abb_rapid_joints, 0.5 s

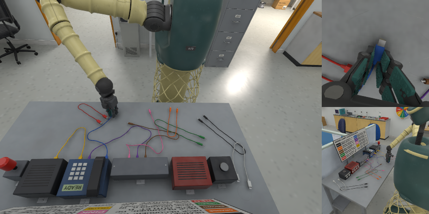R joints 148 71 -7 128 -103 -49 -109, 452 -477 843, 0 0 -100, 41 91 0, 15. Torso joints 733. Base. Camera 1024 -234 1593, -64 7 -77, 3 100 6
MoveAbsJ [147.6,71.4,-6.8,128.2,-103.2,-48.8,-108.5], vmax, fine, tool0;
g_MoveTo 15.1;
Set_torso [732.8];
Set_base [0.0,0.0,0.0];

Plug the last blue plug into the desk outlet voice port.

MoveAbsJ [150.1,70.8,-3.1,129.1,-98.4,-53.4,-92.4], vmax, fine, tool0;
g_MoveTo 0.4;
Set_base [0.1,0.0,0.0];
